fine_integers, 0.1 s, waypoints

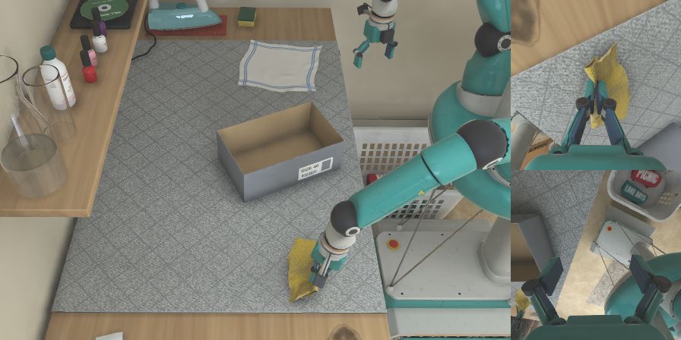R 391 -201 229, 0 0 -100, -90 -43 0, 96. L 587 418 59, 18 0 -98, 89 -42 17, 2. Camera 738 1081 1151, 0 -68 -74, -100 0 1
39081,-20096,22852,-26561,16758,40,9591,58727,41775,5929,25547,16294,2353,205

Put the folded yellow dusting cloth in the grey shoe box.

39094,-20089,22902,-26484,16811,-10,9591,55183,43290,4580,22673,18607,2355,8
